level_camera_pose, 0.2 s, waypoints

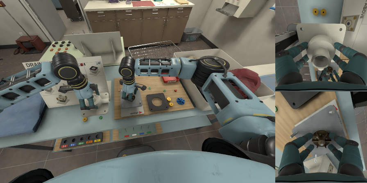R -43 476 307, 0 100 0, -34 0 -94, 40, tips 18 -28 131, 19 28 131, -19 28 131, -19 -28 131. L -225 413 233, 0 100 0, -15 0 99, 60, tips 19 38 125, 19 -38 126, -19 -38 124, -19 38 124. Base. Head -9 54. Camera 584, 0 82 58, 100 0 0
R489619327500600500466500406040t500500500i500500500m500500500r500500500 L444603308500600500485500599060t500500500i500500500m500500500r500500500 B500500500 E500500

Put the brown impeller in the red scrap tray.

R489620327499600500466500406039m500499500 L444603308500600500485500599044t499483497i501529492m500530489r500471489
